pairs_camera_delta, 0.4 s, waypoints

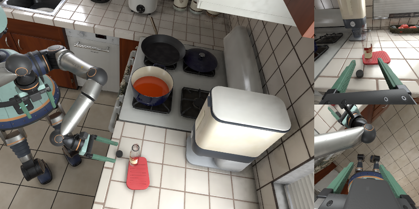R -440 20 825, -13 60 79, -78 43 -46, 80. L -187 205 935, 86 33 39, -1 77 -64, 68. Camera 981, 13 -60 -79

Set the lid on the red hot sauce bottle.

R: position x=+0 y=+0 z=+0 | L: position x=-30 y=-7 z=+24 rotation rx=+0.5 ry=-23.3 rz=+8.9
